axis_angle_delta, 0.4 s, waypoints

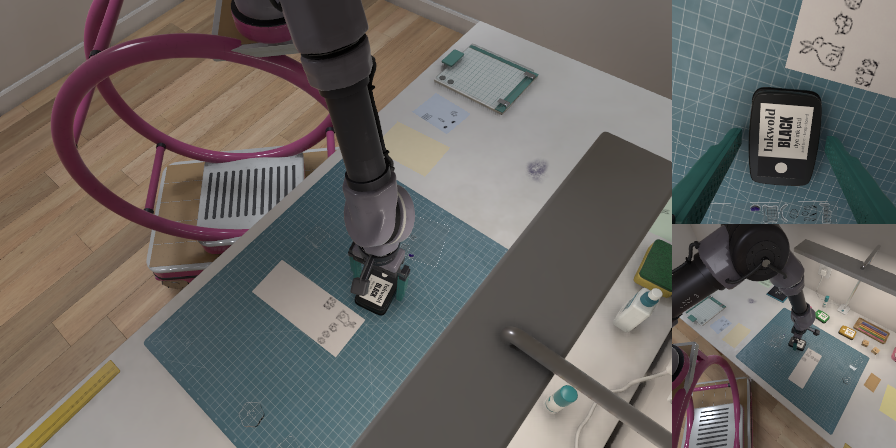R 384 -637 27, 0 0 -100, -85 53 0, 80. Camera 350 -1023 857, -4 54 -84, 100 -5 -8

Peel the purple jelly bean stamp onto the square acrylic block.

position: 0.9 0.9 2.2; rotation: 0.00 -0.02 -1.00 9.2; gripper: 6.0
